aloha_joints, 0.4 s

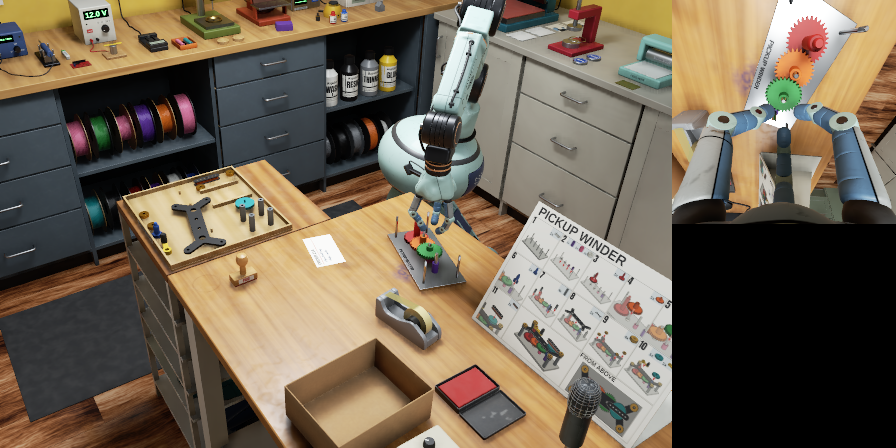R joints 79 35 91 12 53 -124, 89 -537 921, 1 0 -100, 79 61 1, 26, tips 0 -21 146, 18 11 146, -19 11 147. Torso joints 233. Base. Camera 502 -1824 1824, -38 73 -56, 88 47 1
[1.380, 0.607, 1.588, 0.214, 0.928, -2.169, 0.19, 0.000, -0.021, 0.146, 0.018, 0.011, 0.146, -0.019, 0.011, 0.147, 0.233, 0.000, 0.000, 0.000]

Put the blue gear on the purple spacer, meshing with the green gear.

[1.384, 0.590, 1.566, 0.205, 0.973, -2.143, 0.19, 0.000, -0.021, 0.147, 0.019, 0.011, 0.146, -0.019, 0.011, 0.147, 0.233, 0.000, 0.000, 0.000]
